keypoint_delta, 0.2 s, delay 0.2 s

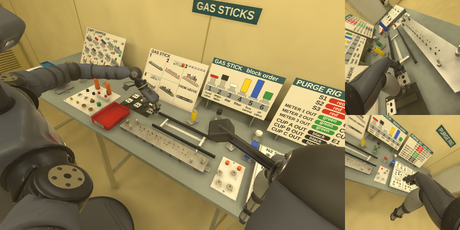R 192 313 139, 0 100 0, 71 0 70, 96, tips 15 -12 123, 21 106 124, 4 106 125, -13 107 122, -28 104 102. L -80 630 740, 0 100 0, -87 0 49, 33, tips 15 -23 124, 24 -71 125, 7 -72 125, -10 -40 60, -21 -39 54. Base. Camera 1520, 5 66 75, 100 -8 0

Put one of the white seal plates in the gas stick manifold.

R500500500 L556499417511499492486499506t501487497i499507499m500506498r500498497l500499499 B500500500
